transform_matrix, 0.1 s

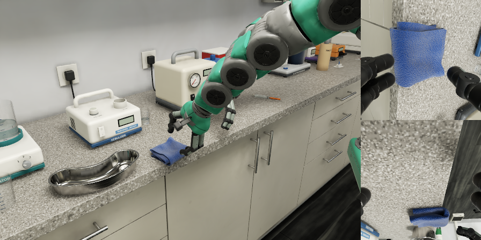R 634 -59 57, 25 44 -86, -86 51 1, 110, tips 0 -64 145, 12 63 147, -12 63 146. L 684 152 76, 54 -27 -80, 72 -35 60, 56, tips 0 37 145, 12 -36 147, -12 -36 147. Camera 427 856 473, 31 -86 -41, -94 -33 -2
right matrix: -0.444 -0.860 0.253 0.634 -0.741 0.511 0.437 -0.059 -0.505 0.007 -0.863 0.057; gripper: 0.110; thumb: 0.000 -0.064 0.145; index: 0.012 0.063 0.147; middle: -0.012 0.063 0.146
left matrix: 0.442 0.719 0.536 0.684 0.897 -0.353 -0.266 0.152 -0.002 0.598 -0.801 0.076; gripper: 0.056; thumb: 0.000 0.037 0.145; index: 0.012 -0.036 0.147; middle: -0.012 -0.036 0.147

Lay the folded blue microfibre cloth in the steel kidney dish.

right matrix: -0.444 -0.859 0.253 0.634 -0.741 0.511 0.435 -0.059 -0.503 0.005 -0.864 0.057
left matrix: 0.451 0.626 0.636 0.668 0.893 -0.310 -0.328 0.160 -0.008 0.715 -0.699 0.060; gripper: 0.057
